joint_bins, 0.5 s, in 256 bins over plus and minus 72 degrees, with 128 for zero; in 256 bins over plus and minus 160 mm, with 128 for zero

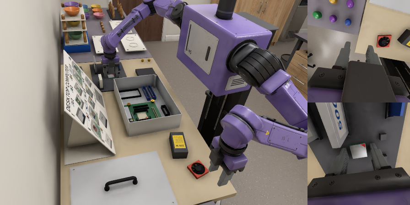R joints 40 88 112 111 -83 -77 -38, 383 -435 18, 0 -3 -100, -100 5 0, 52. L joints 138 130 51 140 -51 -145 71, 280 420 170, 0 0 -100, -7 -100 0, 40. Torso joints 786. Base. Camera 652 685 740, -35 -70 -62, -92 39 8

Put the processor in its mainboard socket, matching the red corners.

132 132 129 132 133 124 105 141 128 128 128 128 128 128 128 108 128 128 128 128
